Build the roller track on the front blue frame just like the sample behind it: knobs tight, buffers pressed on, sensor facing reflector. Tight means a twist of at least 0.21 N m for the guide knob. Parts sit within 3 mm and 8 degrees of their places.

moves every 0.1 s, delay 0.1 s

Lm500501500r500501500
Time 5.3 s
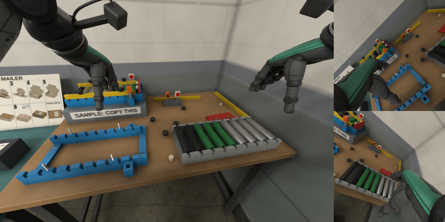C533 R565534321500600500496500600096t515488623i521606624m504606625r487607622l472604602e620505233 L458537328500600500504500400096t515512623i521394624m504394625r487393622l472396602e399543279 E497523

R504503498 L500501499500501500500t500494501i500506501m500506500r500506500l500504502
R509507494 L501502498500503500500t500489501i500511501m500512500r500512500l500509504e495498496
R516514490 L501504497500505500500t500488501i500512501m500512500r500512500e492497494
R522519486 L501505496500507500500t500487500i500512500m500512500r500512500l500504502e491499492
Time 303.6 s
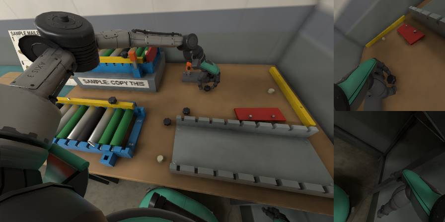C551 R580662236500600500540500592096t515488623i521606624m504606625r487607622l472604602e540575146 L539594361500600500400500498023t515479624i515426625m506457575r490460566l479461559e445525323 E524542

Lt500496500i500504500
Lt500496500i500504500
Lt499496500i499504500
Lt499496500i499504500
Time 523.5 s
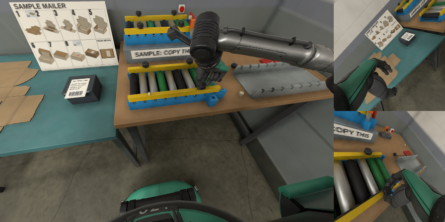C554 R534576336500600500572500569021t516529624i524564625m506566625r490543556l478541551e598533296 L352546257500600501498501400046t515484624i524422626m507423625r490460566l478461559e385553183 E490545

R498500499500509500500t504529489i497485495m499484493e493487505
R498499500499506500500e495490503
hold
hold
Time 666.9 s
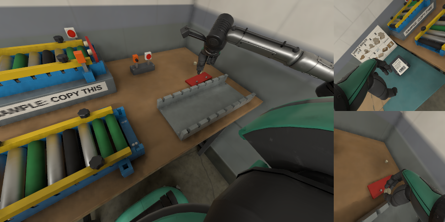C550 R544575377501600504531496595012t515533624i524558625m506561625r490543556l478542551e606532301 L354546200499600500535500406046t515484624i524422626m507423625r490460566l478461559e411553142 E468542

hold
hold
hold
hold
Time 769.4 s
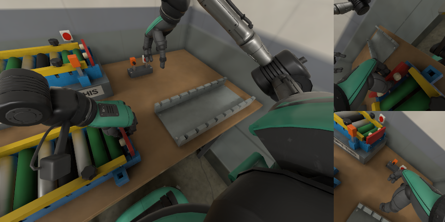C550 R494555354505597477442521579070t515504624i524589626m506589625r490540566l479539560e579540323 L474583296491599513410497456004t515462624i520443625m504444625r487445621l473446609e388530232 E468542

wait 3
Lt501485495i500509497m500503499r500502499
Lt500499500i500501500m500501500r500501500
Lt500501500i500499500m500499500r500499500l500499500
Lt500501500i500498500m500498500r500498500l500498500
Lt500501499i500498499m500497499r500497500l500497500
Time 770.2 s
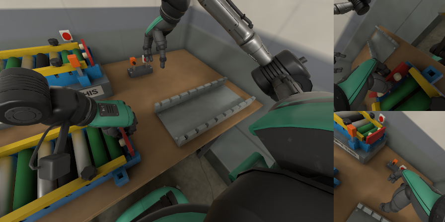C550 R494555354505597477442521579070t515504624i524589626m506589625r490540566l479539560e579540323 L474583296491599512410497456007t515464625i521442625m504443625r487445622l473445609e388530232 E468542

Lt500502500i500497500m500497500r500497500l500496500
Lt500509499i500492500m500492500r500492500l500492500
Lt500508500r500491500l500492501
Lt500505500i500496501l499491501
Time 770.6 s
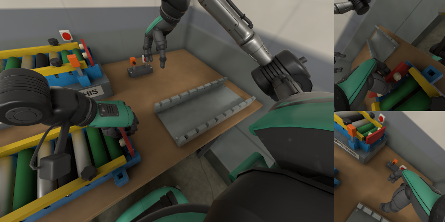C550 R494555353505597477442521579070t515504624i524589626m506589625r490540566l479539560e579540323 L474583296491599512410497456015t515468624i521437625m504439625r487440621l473440609e388530232 E468542

hold
Li500501500
hold
hold
hold
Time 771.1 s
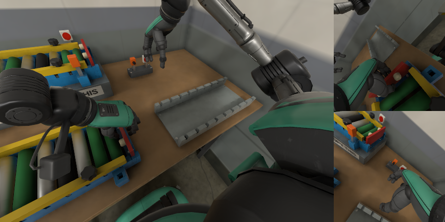C550 R494555353505597477442521579070t515504624i524589626m506589625r490540566l479539560e579540323 L474583296491599512410497456024t515473624i521434625m503434625r487433622l472431610e388530232 E468542

hold
hold
L500500500
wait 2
R499500504501500500500t500503500i500498500m500497500 L500493500
R498500508t500509500i500493500m500492500 L500485500
R497500512502501501500t500512500i500489500m500488500 L499476500
R497501515503501501500t500512500i500489500m500488500 L499470499
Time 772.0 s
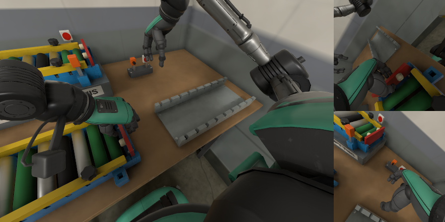C550 R493555356505598478442520579060t515509624i524585626m506584625r490540566l479539560e578540323 L474579296491599512410497456024t515473624i521434625m503434625r487433622l472431610e388529232 E468542

R496502517504501501500t500510500i500489500m500495500 L495468497500499500500
R495502518504501501500t500503500i500495500m500495500 L490470495499498499500e496487488
R495502518504501501500t500502500i500496500 L482475491498496498500
R495501519504501501500t500501500i500497500m500498500 L475479487497493498500
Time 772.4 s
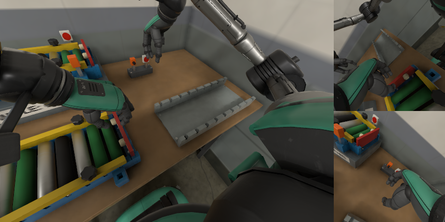C550 R491556364503599483443515581040t515519624i524574626m506574625r490540566l479539560e575541324 L471566294491599512411498454024t515473624i521434625m504434625r487433622l472431610e387524229 E468542

R495501519504501501500t500510499i499494499m500495499r500500498l500500498 L472483484497491497500
R495501519504501501500t500501500i500499500m500499500r499500500l500501500 L470485482497491497500
R495501519504502501500t500499500i500502500r500500501l500500501 L468485482496492497500
R495501518504501501500l500500501 L468485481496492497500
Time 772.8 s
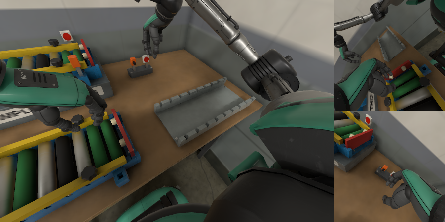C550 R489557373502599489444510582032t515524624i523570625m506571625r490540565l479539559e572542325 L458559287495600507418499443024t515473624i521434625m504434625r487433622l472431610e382523214 E468542

R496501518504501501500 L468486481496491497500e497499462
R496500518504501501500 L469486482497491498500
R496500519504501501500 L469488481497492498500
R496501519504502501500 L469492480498492498500
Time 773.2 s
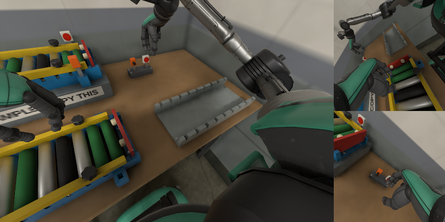C550 R487558381500600494445505584036t515521624i523572626m506572625r490540566l479539560e569542326 L444553279499600502426500433024t515473624i521434625m504434625r487433622l472431610e381524198 E468542

R495502518504501501500 L469494478499491499500
R495502518504501501500 L469495476499491500500
R495503518504501501500 L470496476499492500500
R495504518504501501500 L470497477499491501500
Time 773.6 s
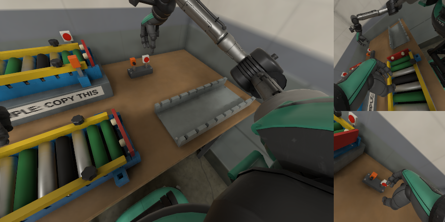C550 R485559390499600499447500585036t515521624i523572626m506572625r490540566l479539560e565542327 L431550269500600501435501424024t515473624i521434625m504434625r487433622l472431610e383527180 E468542

R494505517503501501500 L470498477499491501500
R494507516502501501500 L470498478499491500500
R493508514 L470497477500492500500
R493510513 L470497475500492500500e517509472
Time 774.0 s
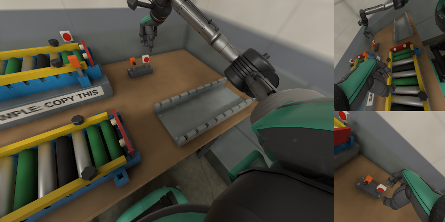C550 R482561397498600502448497585036t515521624i523572626m506572625r490540566l479539560e561543328 L418549259500600500446500416024t515473624i521434625m504434625r487433622l472431610e389530164 E468542

R493509512e491499502 L470498475499491500500e517510475
R494509511 L471498477499491500500e516509478
R495504508 L470497476500491501500e517506480
R497505505 L470497475499491501500
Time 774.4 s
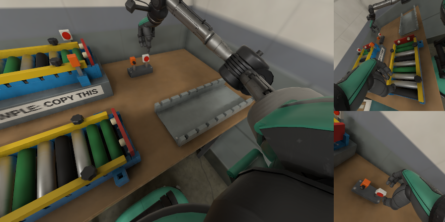C550 R480565402498600503448497585036t515521624i523572626m506572625r490540566l479539560e557542329 L405548248500600500458500409024t515473624i521434625m504434625r487433622l472431610e397533152 E468542

L470496475499491500500
L470497476500492500500
L473497478500493500500
L477497482499493500500
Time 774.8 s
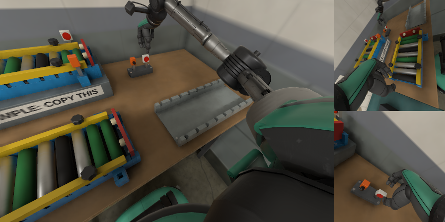C550 R479566403498600503448496585036t515521624i523572626m506572625r490540566l479539560e555543329 L391547237500600501470501405024t515473624i521434625m504434625r487433622l472431610e404535145 E468542

L482498486499495501500
L488499491500497501500
L494499495500498500500
Le499503501
